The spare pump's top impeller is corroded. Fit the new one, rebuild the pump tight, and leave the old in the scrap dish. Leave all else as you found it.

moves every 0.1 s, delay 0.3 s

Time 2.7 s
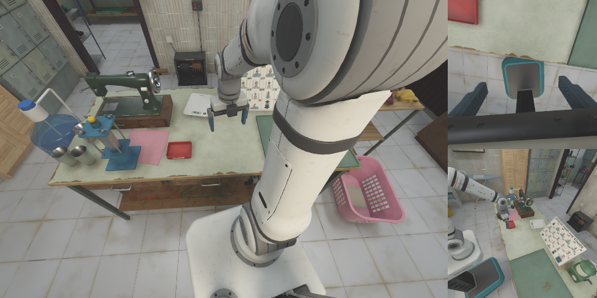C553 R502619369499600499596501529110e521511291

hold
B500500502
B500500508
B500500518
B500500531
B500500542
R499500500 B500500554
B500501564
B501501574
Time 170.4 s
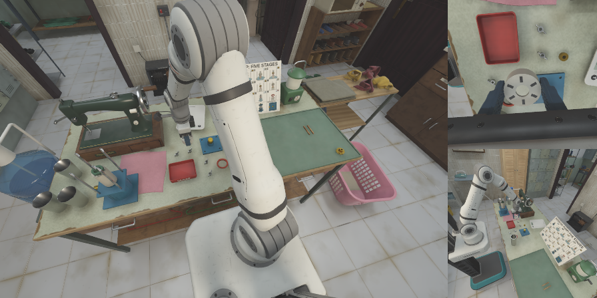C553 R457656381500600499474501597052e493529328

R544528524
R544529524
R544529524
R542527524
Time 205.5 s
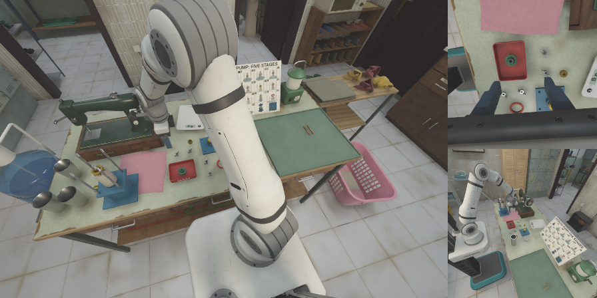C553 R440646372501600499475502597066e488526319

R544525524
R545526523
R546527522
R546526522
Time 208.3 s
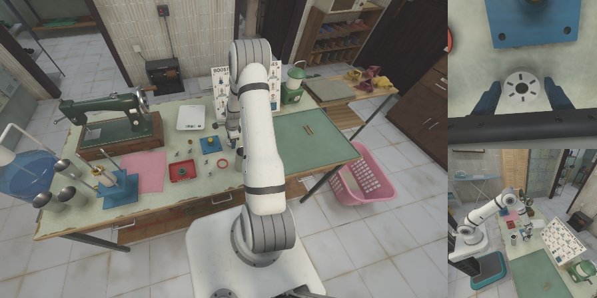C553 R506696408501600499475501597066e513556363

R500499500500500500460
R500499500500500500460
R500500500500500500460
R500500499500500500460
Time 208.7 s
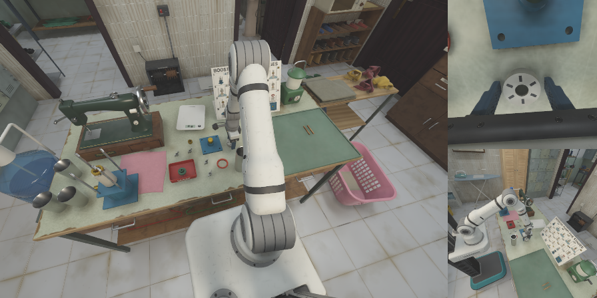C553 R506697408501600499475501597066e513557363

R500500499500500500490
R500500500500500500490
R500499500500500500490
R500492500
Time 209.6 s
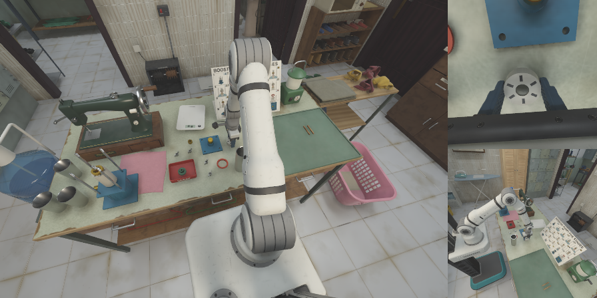C553 R506694408501600499475501597052e513555362

hold
R500500500
R499499499
R493495496
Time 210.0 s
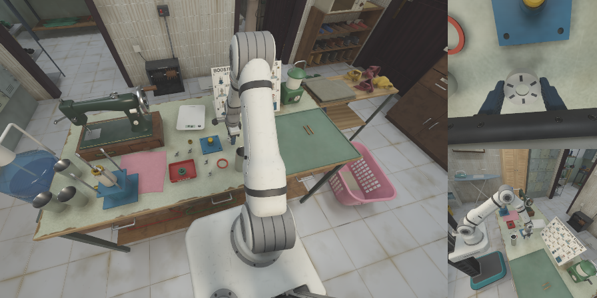C553 R506689408501600499475501597052e514551359

R486491493
R477486488
R471482483
R464478479
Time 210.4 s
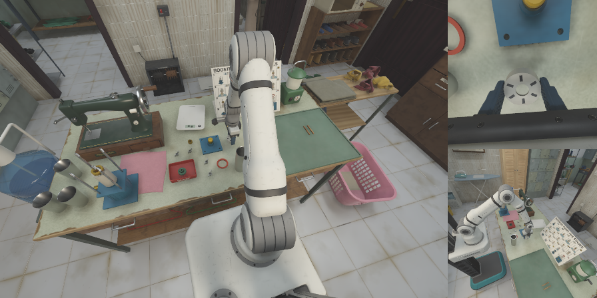C553 R505688407501600499475501597052e513550358

R459474477
R457472476
R457471476
R456472477
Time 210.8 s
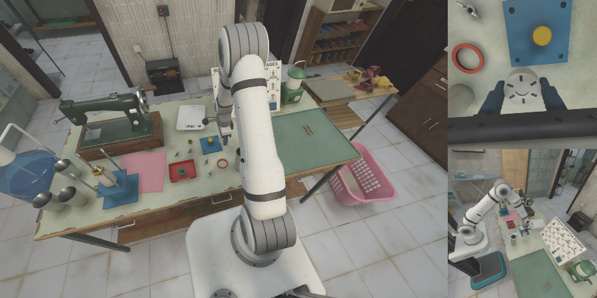C553 R493681401501600499475501597052e506544352

R456472477
R456472477
R456471477
R455472477
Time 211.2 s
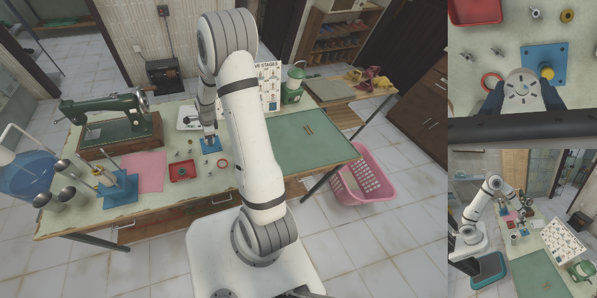C553 R475669391501600500475501597052e498535340

R455473477
R457473478
R458473478
R457472478
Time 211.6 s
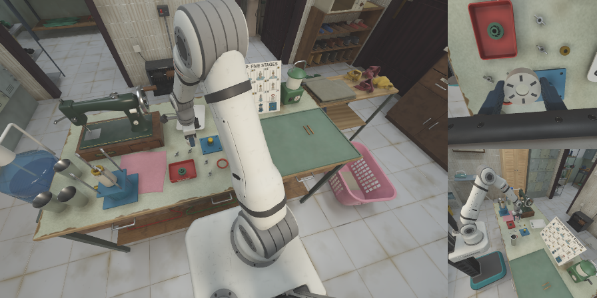C553 R456657381501600500475501597052e492529328

R456471476
R456472475
R457473475
R458475476
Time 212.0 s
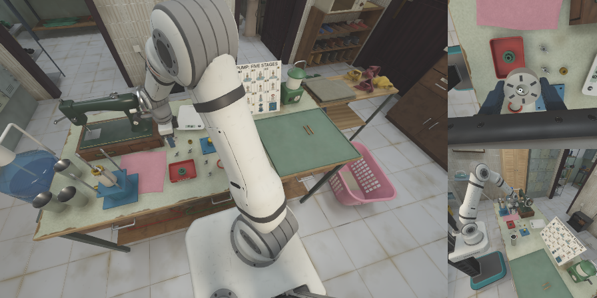C553 R438646371501600500475501597052e487526319

R458475476
R456476476
R453476475
R452478475
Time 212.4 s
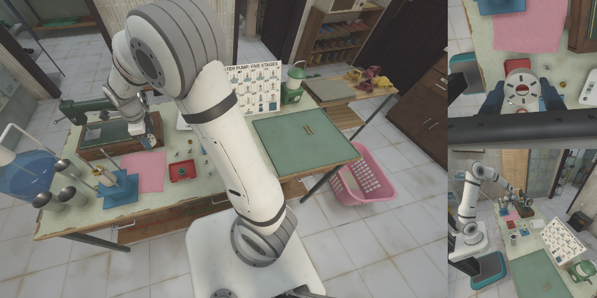C553 R420634361501600500475501597052e483525312

R453481476
R454488476
R454494477
R459500479
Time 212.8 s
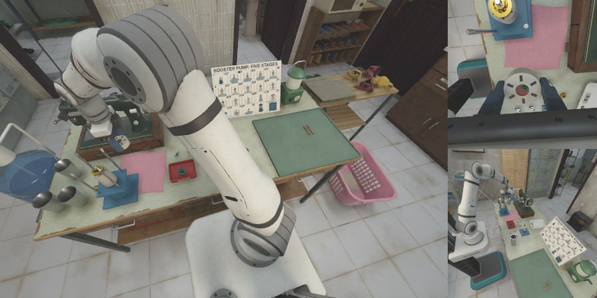C553 R401624350501600499475501597052e476527307

R466504482
R477508488
R486513493
R494517496
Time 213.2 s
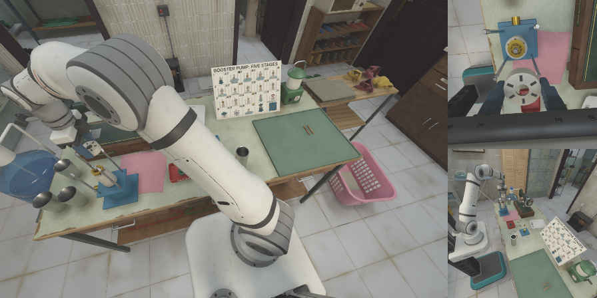C553 R382621340501600499475501597052e465534305

R499518498
R501518499
R501516499
R500513499
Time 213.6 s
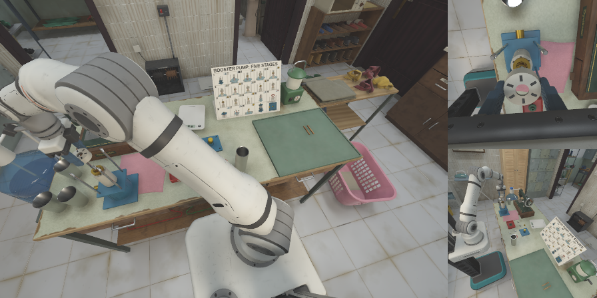C553 R375626336501600499475501597052e459539304

R499509499
R500507500
R500506500
R500505500
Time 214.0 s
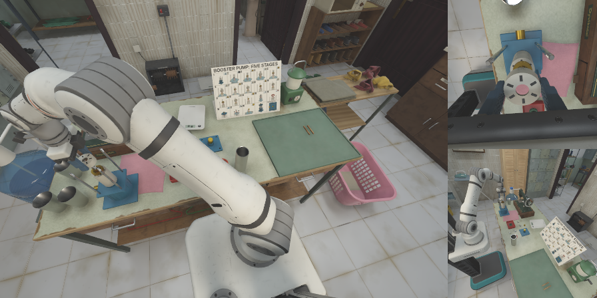C553 R375633336501600499475501597052e457540305

R500504500
hold
hold
hold
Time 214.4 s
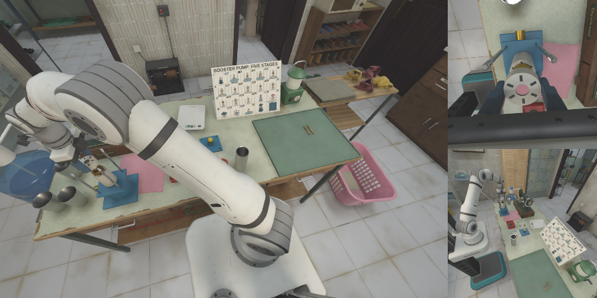C553 R375636336501600499475501597052e456541305

R501501501
R501503501
R501506500
R500507500
R500508500
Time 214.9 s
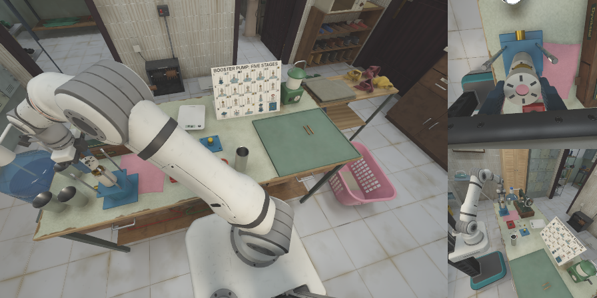C553 R375636336501600499475501597052e456541305

R500509500
R500510499
R501510499
R500510500
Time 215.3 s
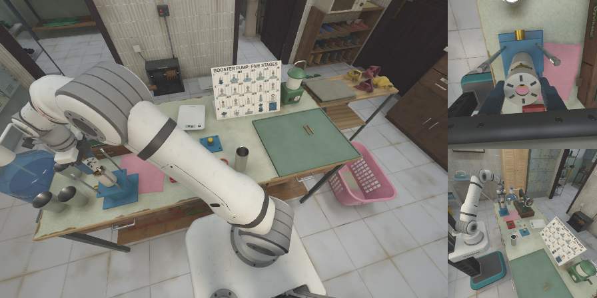C553 R375639336501600499475501597052e456542306

R500509501
R500507500
R500506500
hold
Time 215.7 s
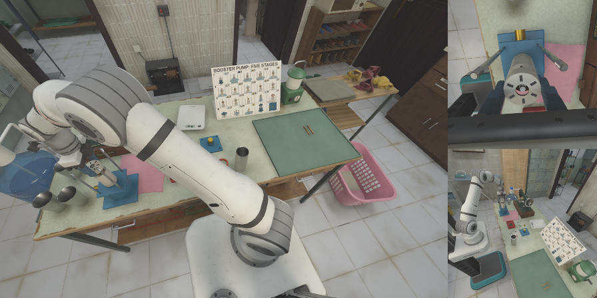C553 R375644336501600499475501597052e454544306

hold
hold
hold
R500502500
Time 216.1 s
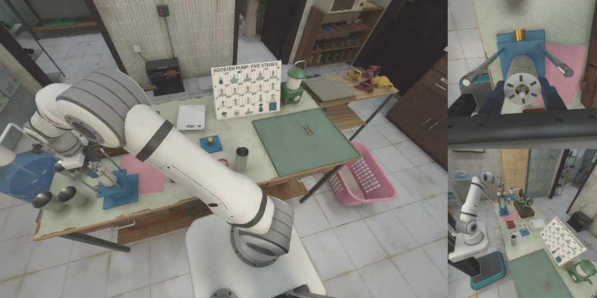C553 R375646336501600499475501597052e453545306

R501505500
hold
R500501500
R500500500
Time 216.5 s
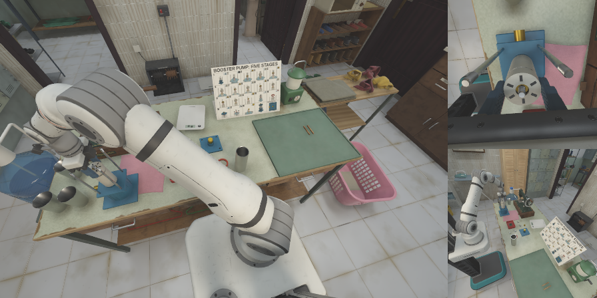C553 R375647336501600499475501597052e453545306

hold
R500500500500500500514
hold
hold
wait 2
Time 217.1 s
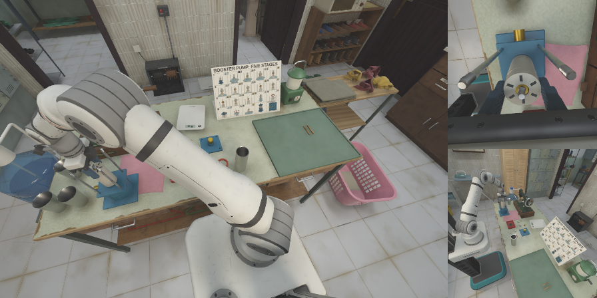C553 R375648336501600499475501597052e453545307

hold
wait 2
R501491500
R501481500
R500473500
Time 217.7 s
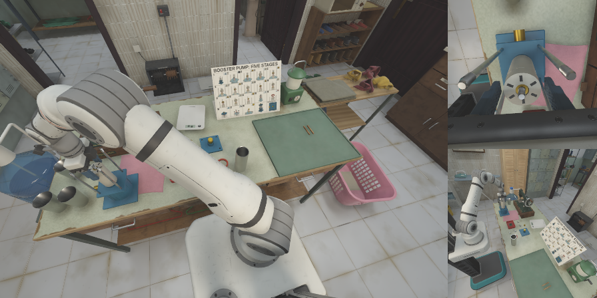C553 R375648336501600499475501597066e453545307

R500469499
R500467499
R500464499500499500470
R500460500500497500500
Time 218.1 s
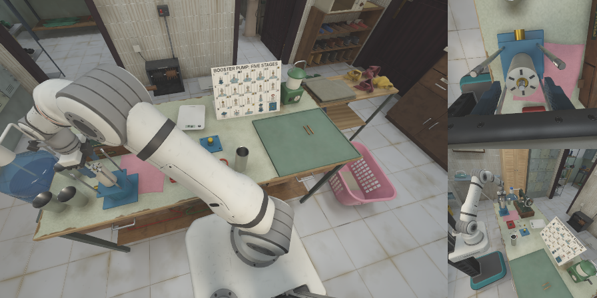C553 R375641337501600499475501597066e455543306

R500455500500495500500
R500453499500493500500
R501451499500493500500
R501449499500493500500
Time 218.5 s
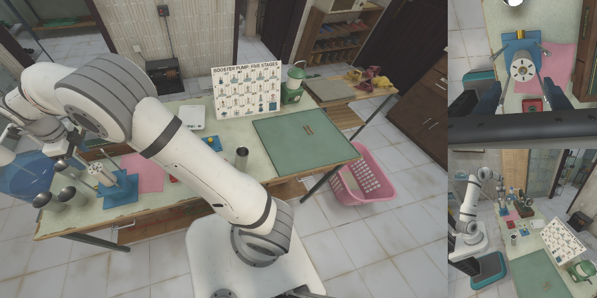C553 R375626336501600499473501596060e459538304

R501447501500493500500
R502446503500493499500
R503446505500493499500
R506447507500493500500
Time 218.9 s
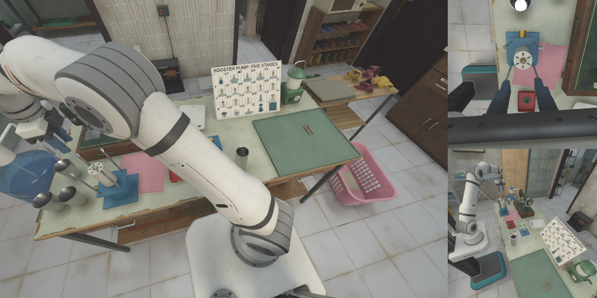C553 R375602336500600500462501593036e464534302

R510449510500493500500
R516451515500493500500
R520456520500493500500
R527463527500493500500
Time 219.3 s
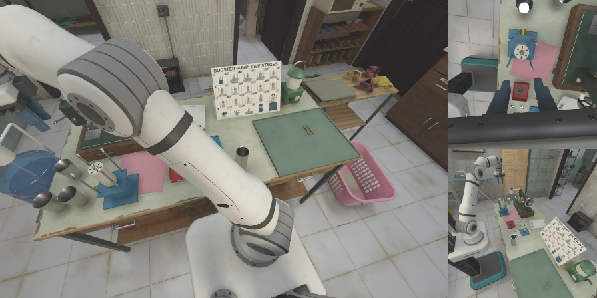C553 R377582337501600500454501589036e465534303

R532471532500493499500
R535479537500493499500
R537487538500493500500
R539493538500493500500
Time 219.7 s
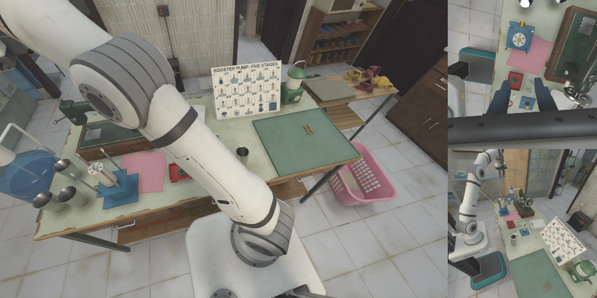C553 R385563346500600500445500583036e467533307

R540496537500493500500
R540499538500493499500
R540502540500493499500
R539506540501493500500
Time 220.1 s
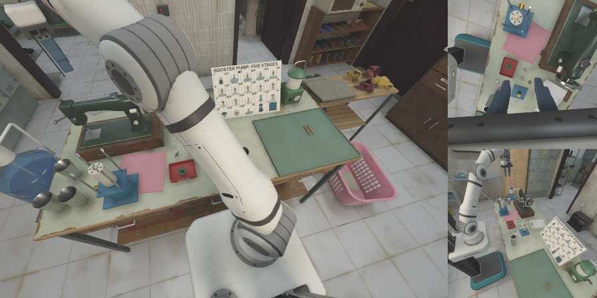C553 R400557361500600499436501577036e475530312

R538509539501493500500
R538513537500493500500
R537517536500493500500
R535524534501493500500
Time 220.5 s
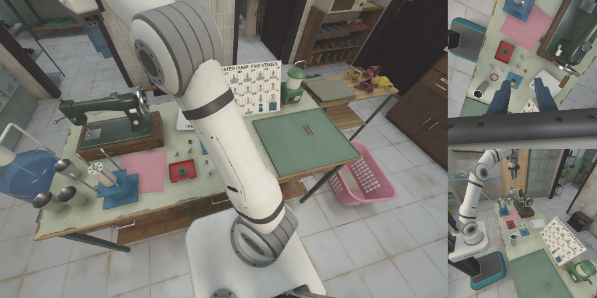C553 R417558378501600499429501570036e484527317

R532530531501493499500
R526538526500493499500
R521545522500493500500
R517550517501493500500
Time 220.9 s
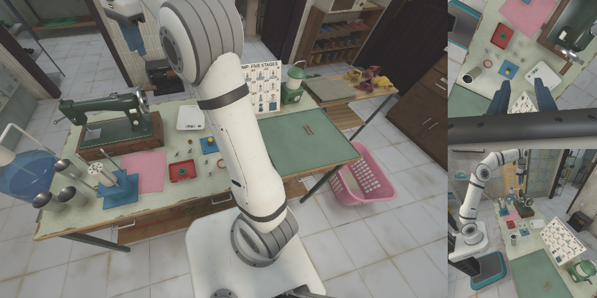C553 R432565393500600500422501562036e491526322

R514552514501493500500
R510553512500493500500
R508554511500493500500
R507555508500493500500
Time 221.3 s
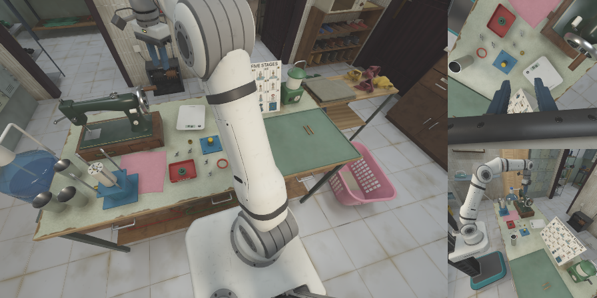C553 R442584402501600500416501554036e494527325

R506554505501493500500
R504555504501493500500
R502555504500493500500
R501556504500493500500
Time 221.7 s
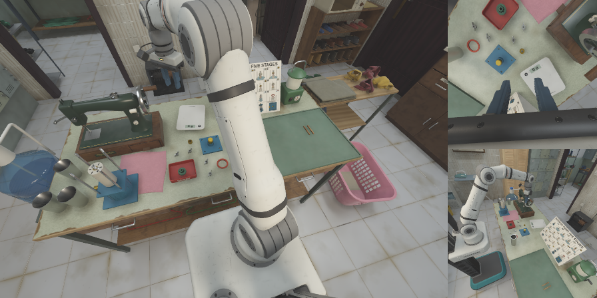C553 R446607407501600499410501544036e494529330

R501557503500493500500
R501556502501493500500
R500556502501493500500
R500554501500493500500
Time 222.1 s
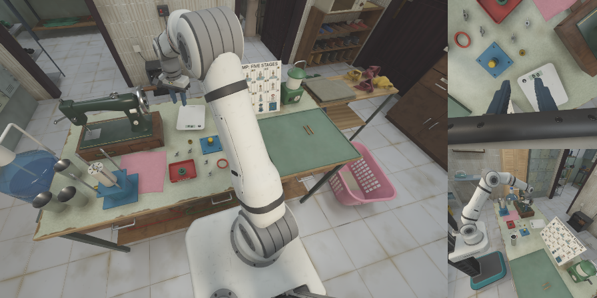C553 R447634409501600500406501533036e490537338

R499552500500493500500
R500544499501493501500
R500537498501493501500
R501533498500493500500
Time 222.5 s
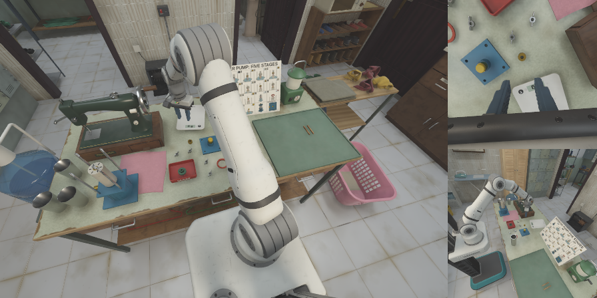C553 R447657409502600500403502523036e486546346

R500533499500493500500
R500534499500493500500
R500534499500493500500
R500533500500493500500
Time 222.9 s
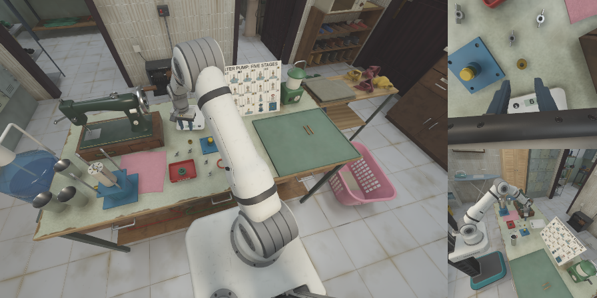C553 R448674409501600500401501513036e483554351

R501530500500493500500
R501519500
hold
hold
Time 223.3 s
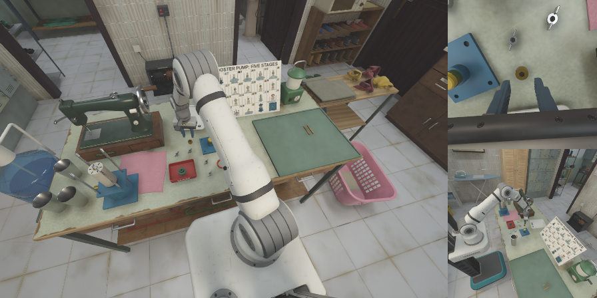C553 R448686408501600500400501504036e481560354

hold
R500505500
R501510499
R501511499
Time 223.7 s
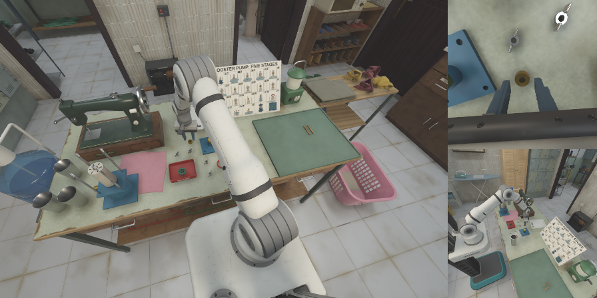C553 R448691408501600500400501500036e480563356

R500509500
R500507500
R500506500
R500504500
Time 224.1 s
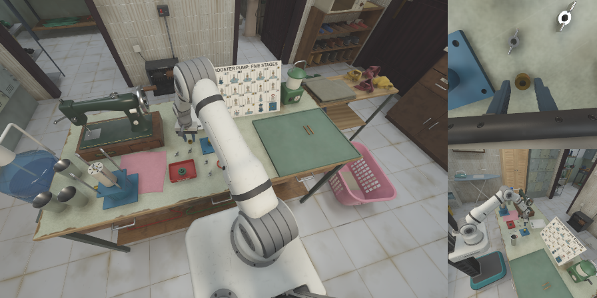C553 R448694408501600500400501500036e479565357

R500503500
hold
hold
R500500500500500500464
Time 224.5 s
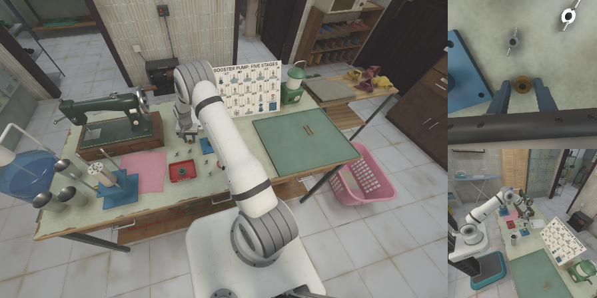C553 R448697408501600500400501500036e479567358

hold
hold
hold
hold
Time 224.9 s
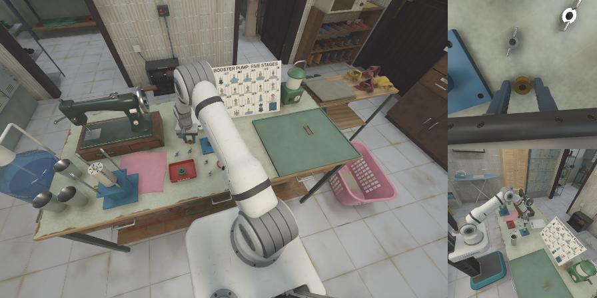C553 R448698408501600500400501500036e479568358

hold
R500498499
R501492499
R501485499
R501481500
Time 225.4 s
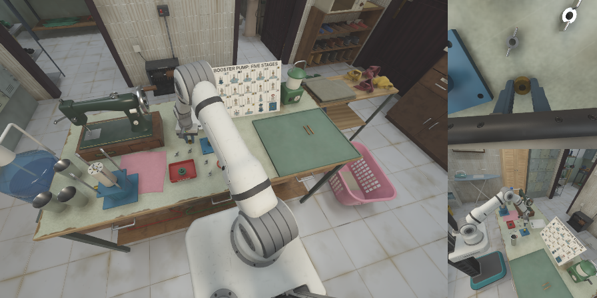C553 R448698408501600500400501500024e479568358

R501481500
R501488500
hold
hold
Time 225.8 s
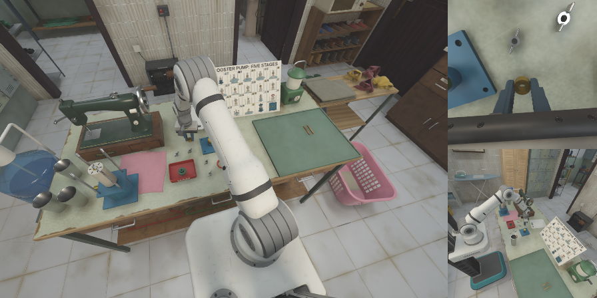C553 R448691408501600500400501500024e480563356

hold
R499484500
R499469500
R500462500
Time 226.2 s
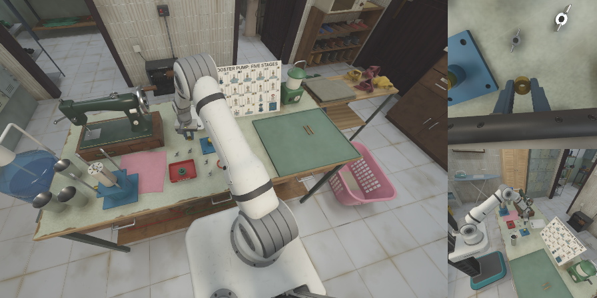C553 R449690408501600500400501500024e481562355

R501463500
R501458500
R500451499
R499445499
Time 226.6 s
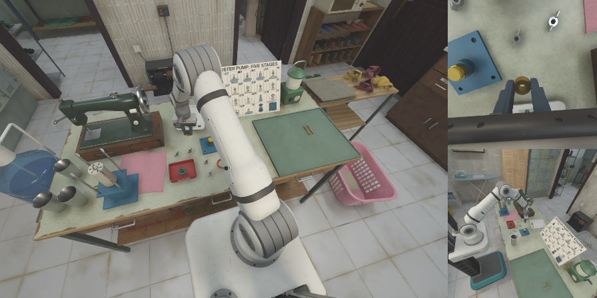C553 R448676408501600500400501500024e483553351

R497443499
R494443498
R492445496
R488448489500500500500
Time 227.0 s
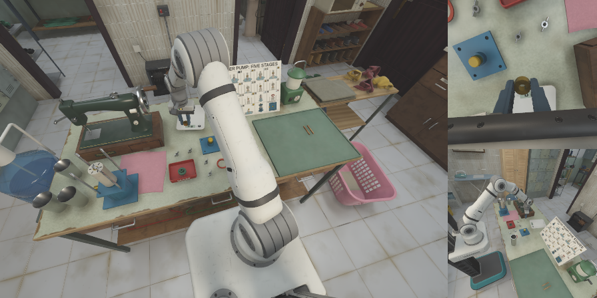C553 R448657408501600500400501501024e486545345

R483453482
R477464474
R471474469
R465483465
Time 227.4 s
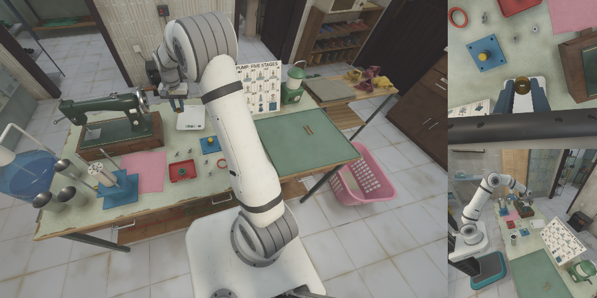C553 R444634405501600501400501501024e489536336

R462488462
R460492459
R460494458
R460495459
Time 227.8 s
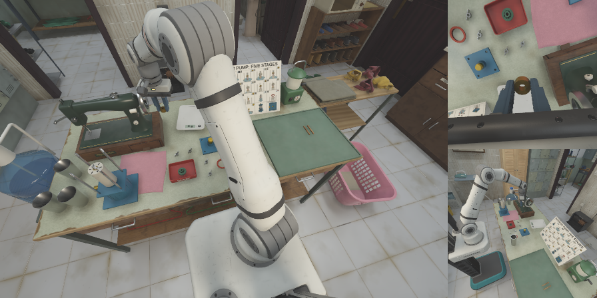C553 R431624391501600501400501500024e487530327

R460496460
R459498460
R458500459
R458501459
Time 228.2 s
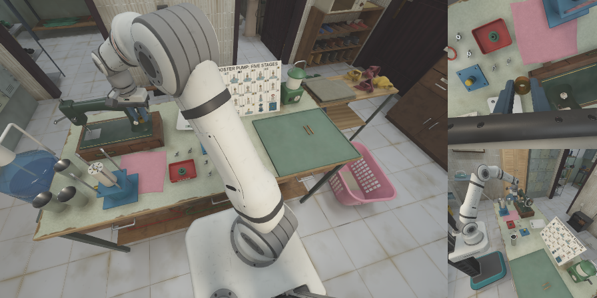C553 R412621372501600501400501501024e479529317

R460501459
R461501459
R461501459
R463502463
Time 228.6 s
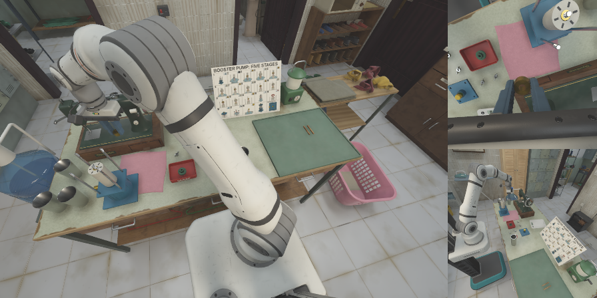C553 R397621357501600501400501501024e473531312

R468504468
R477507477
R485511484
R493516492
